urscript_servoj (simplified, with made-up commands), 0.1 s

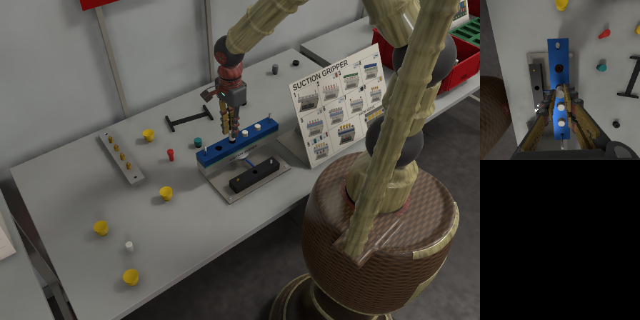R joints -13 0 35 105 0 39 111, 484 108 176, 0 0 -100, 99 -13 0, 18. Torso joints 284. Base. Camera -210 732 1018, 50 -47 -72, -69 -72 -1
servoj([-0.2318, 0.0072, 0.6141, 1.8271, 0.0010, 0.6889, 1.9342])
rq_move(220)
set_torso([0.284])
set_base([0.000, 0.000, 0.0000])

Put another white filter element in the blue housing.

servoj([-0.2346, 0.0113, 0.6158, 1.8253, -0.0061, 0.6867, 1.9426])
rq_move(229)
